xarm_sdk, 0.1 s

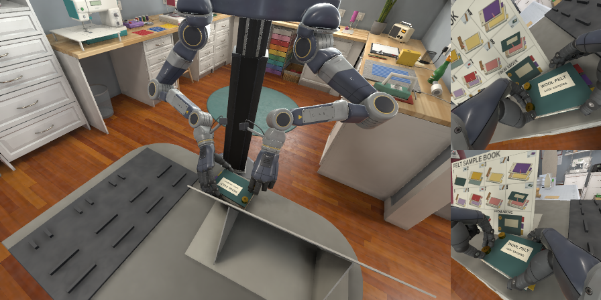R 435 -28 27, 22 66 -72, 97 -25 7, 96, tips 22 -8 124, 21 112 120, 1 103 124, -14 114 117, -29 111 98. L 454 79 42, 0 0 -100, -98 19 0, 15, tips 20 -30 125, 24 -62 126, 6 -58 125, -9 -40 65, -22 -39 58. Base. Camera 883 -4 597, -73 -5 -69, -14 99 7
right.set_servo_cartesian([435.2, -27.9, 26.5, 174.4, -43.9, 79.4])
right.set_gripper_position(850)
right.move_thumb(21.5, -7.8, 123.9)
right.move_index(20.8, 112.4, 120.3)
right.move_middle(0.7, 102.5, 123.5)
right.move_ring(-14.0, 114.3, 117.4)
right.move_little(-28.6, 111.0, 97.6)
left.set_servo_cartesian([454.1, 79.2, 42.4, -180.0, -0.1, -101.0])
left.set_gripper_position(137)
left.move_thumb(20.4, -29.8, 125.3)
left.move_index(23.8, -62.4, 126.3)
left.move_middle(5.7, -58.0, 124.6)
left.move_ring(-9.4, -40.0, 64.7)
left.move_little(-21.6, -39.4, 58.1)
base.move(0.0, 0.0, 0.0)

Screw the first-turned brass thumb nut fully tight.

right.set_servo_cartesian([435.1, -27.4, 26.2, 174.2, -43.9, 79.7])
right.set_gripper_position(757)
right.move_thumb(17.9, 0.3, 125.5)
right.move_index(20.7, 113.1, 119.7)
right.move_middle(1.8, 92.3, 124.7)
right.move_ring(-12.4, 114.2, 118.1)
right.move_little(-28.4, 111.2, 98.0)
left.set_servo_cartesian([453.5, 77.9, 40.8, -180.0, -0.1, -115.5])
left.set_gripper_position(4)
left.move_thumb(19.4, -63.8, 110.3)
left.move_index(21.1, -42.9, 119.2)
left.move_middle(4.9, -44.4, 117.8)
left.move_ring(-9.6, -40.5, 62.2)
left.move_little(-20.7, -39.3, 56.7)
base.move(0.1, -0.2, 0.0)
